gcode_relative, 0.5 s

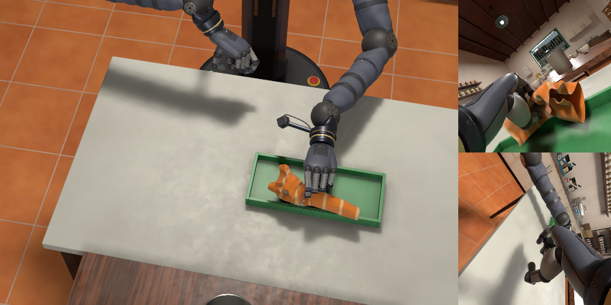R 466 -46 100, 35 -1 -94, 12 99 3, 29, tips 16 16 107, 16 77 108, 6 43 74, -10 40 66, -21 39 59. L 811 167 78, 76 -4 -64, -64 4 -77, 0, tips 19 -31 106, 20 -48 107, 6 -45 63, -10 -43 56, -22 -41 51. Base. Camera 1687 90 1616, -54 -7 -84, -11 99 -1

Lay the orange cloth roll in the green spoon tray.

T1 G91 G1 X0.0 Y0.0 Z0.0 A0.0 B0.0 C0.0 S29.0
T2 G91 G1 X-17.5 Y2.5 Z-31.8 A0.2 B7.1 C0.0 S0.0
